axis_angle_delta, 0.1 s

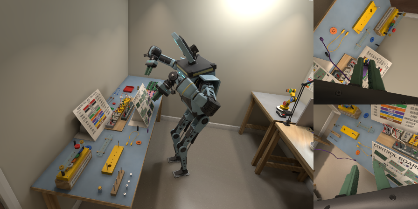R 458 -17 480, 45 45 -77, 40 -87 -28, 30. L 476 335 421, 66 4 -75, 74 12 66, 11. Base. Camera 758 1384 995, -24 -83 -49, -97 24 8

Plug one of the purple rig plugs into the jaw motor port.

right position: 0.5 1.2 3.1; rotation: 0.46 -0.83 0.32 8.0
left position: 1.3 -4.7 4.1; rotation: -0.16 -0.60 -0.78 12.9; gripper: 0.0
base: 0.0 0.0 0.0
